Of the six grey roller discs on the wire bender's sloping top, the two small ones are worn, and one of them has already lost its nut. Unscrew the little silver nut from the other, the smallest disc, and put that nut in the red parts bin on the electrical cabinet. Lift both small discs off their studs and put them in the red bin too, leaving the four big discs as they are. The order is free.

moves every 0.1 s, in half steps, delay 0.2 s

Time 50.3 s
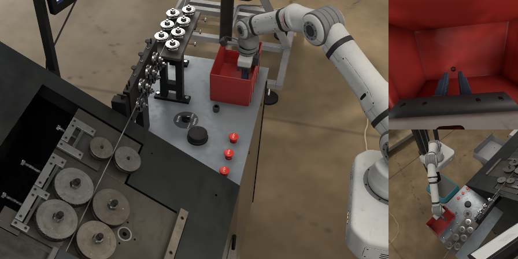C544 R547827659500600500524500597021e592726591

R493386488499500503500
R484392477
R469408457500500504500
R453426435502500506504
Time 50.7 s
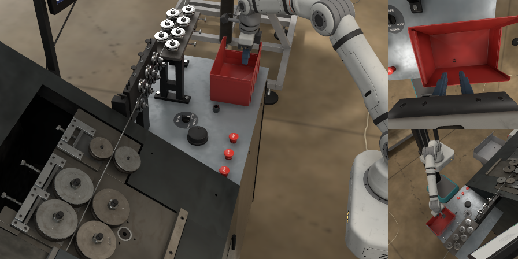C544 R545806657499600500524500597026e595715585

R442448418503500507500
R437464412502500510505
R435476408500500511500
R435476408502500510504
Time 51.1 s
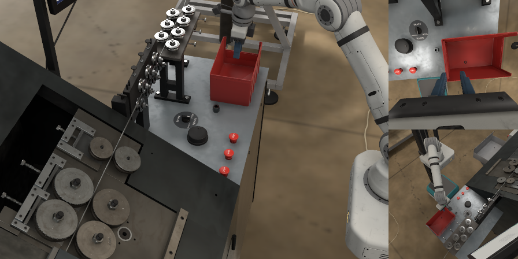C544 R534794641493600502525500597035e594704573

R434476406502500510500
R434476406502500510505
R433476409502500510500
R433476409502500510504
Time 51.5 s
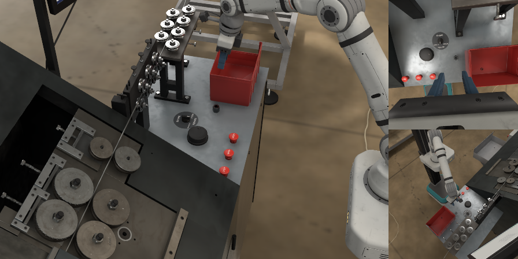C544 R518789619486599504525499597044e592696561

R435476408502500510500
R435476408500500511505
R435476408500500511500
R435476408502500510504
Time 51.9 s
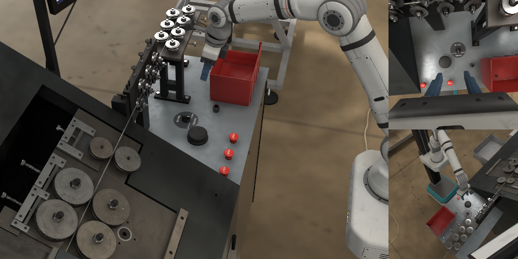C544 R506784602479598506525500597053e590692550

R434476406502500510500
R434476406502500510505
R435476408502500510500
R433476409502500510504
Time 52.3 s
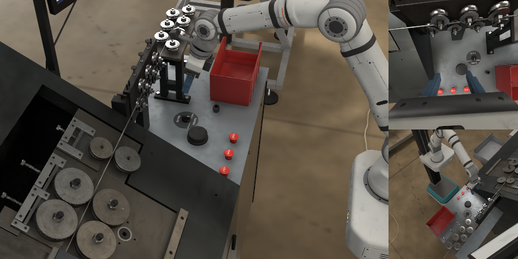C544 R490779580472596508525499597062e587691541

R435476408502500510500
R435476408502500510505
R435476408501500513500
R435476408501500513504
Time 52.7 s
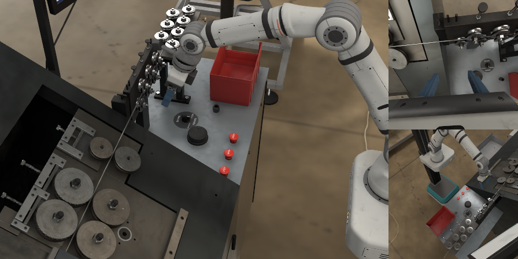C544 R478775563466594510525499597071e583691533

R435476408502500510500
R434476406502500510504
R434476406502500510500
R433478409502500510505
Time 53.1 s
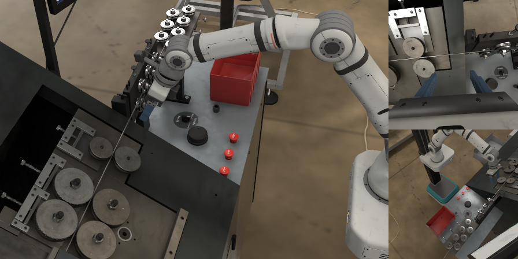C544 R462769541458590511526500597079e578694525

R429488415502500510500
R427506424502498510500
R429542454
R435572484502500504500
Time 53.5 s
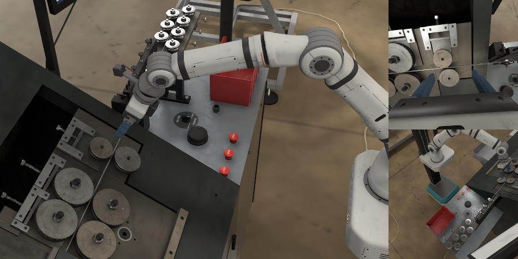C544 R447768524452587513525500597084e569702517

R446582505
R458572509
R473552507
R481534506
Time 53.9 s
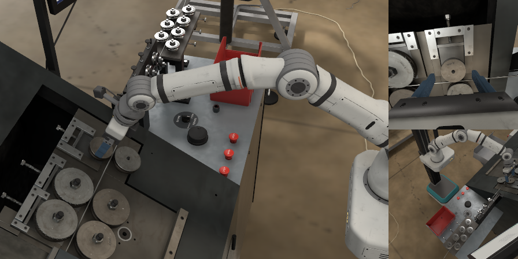C544 R437783524452587513526499597084e558716516

R489518505
hold
hold
R502498499500500500474
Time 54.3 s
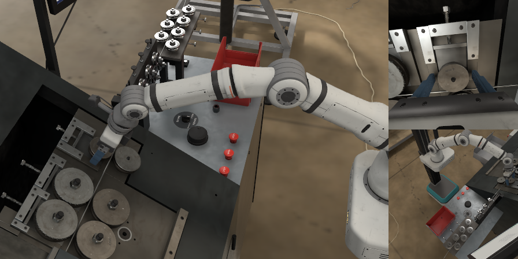C544 R435788525452587513526500597084e555720517

hold
hold
hold
hold
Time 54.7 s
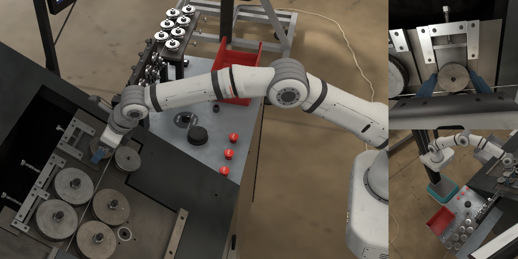C544 R435788525452587513526500597068e555720517

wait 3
R510484498
R518466497
R529448492
R537436491
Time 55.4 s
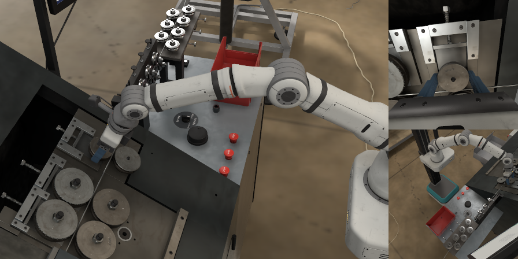C544 R435787525452587513526500597068e556717517

R546420491
R558408497
R569424525499500498500
R574458558498500494500
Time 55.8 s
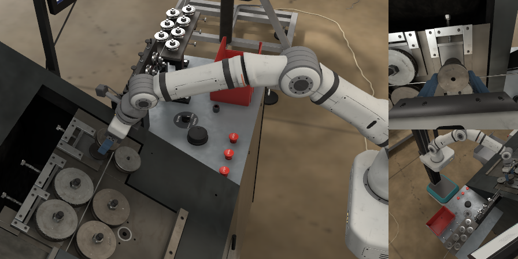C544 R445771523452587513526500597068e566705516

R570492583496500491500
R564512595498500490500
R563520597498500490500
R563522597499500492500
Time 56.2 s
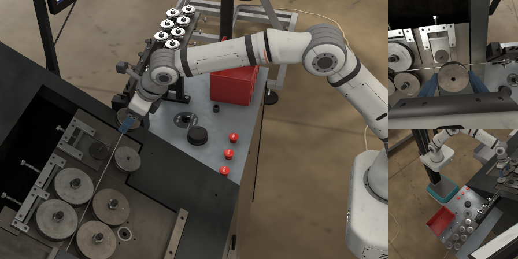C544 R460767538456589511525500597068e576695523

R563520597499500492500
R563520597499500492500
R562520595498500490500
R562520595498500490500
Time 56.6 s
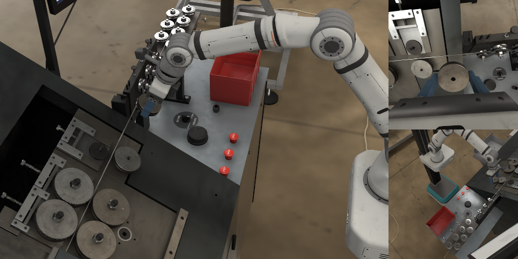C544 R473772559462592510525500597068e582692531

R563520597498500490500
R565520596499500492500
R564520595499500492500
R562520595498500490500
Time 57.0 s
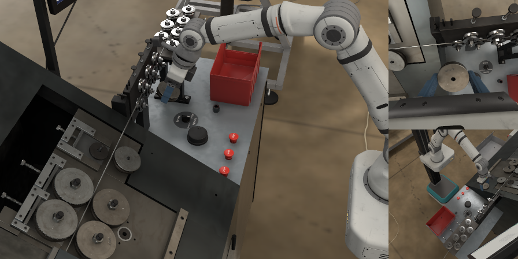C544 R484777577468594508525500597068e585691540

R562522595498502490500
R562522595499502492500
R562518595499500492500
R562518595499500492500
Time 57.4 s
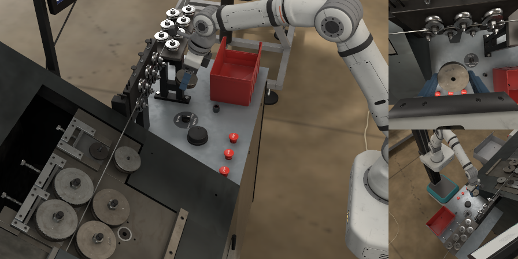C544 R499783599475597507525500597068e588693549

R563520597498500490500
R564520595498500490500
R562520595499500492500
R562520595499500492500
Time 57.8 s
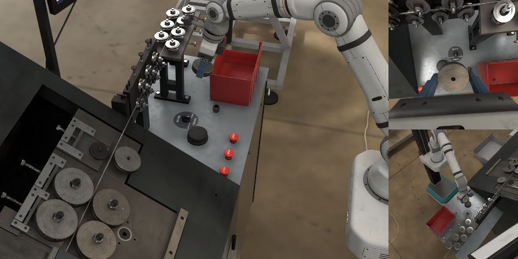C544 R510787617481598505525500597068e589698560

R562520595498500490500
R562520595498500490500
R562520595499500492500
R562518595499500492500
